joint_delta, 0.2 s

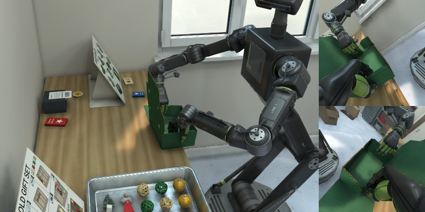R joints 51 38 -58 84 91 -71 -63, 485 -139 851, 4 -1 -100, -6 100 -1, 0, tips 16 36 125, 22 51 125, 4 50 125, -12 48 121, -27 50 108. L joints 51 39 -66 97 84 -60 -41, 439 77 846, 0 -2 -100, -7 100 -2, 15, tips 15 -34 123, 21 -64 125, 5 -65 125, -12 -64 121, -28 -63 109. Torso joints 443. Base. Camera 806 1357 1791, -17 -85 -51, -98 19 2

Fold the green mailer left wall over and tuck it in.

R500501500501500500500507t499495499i500508500m500507499r500511501l500508500 L498500498498498501499485t502478491i500515495m500506497r500503499l500500500 B500500500
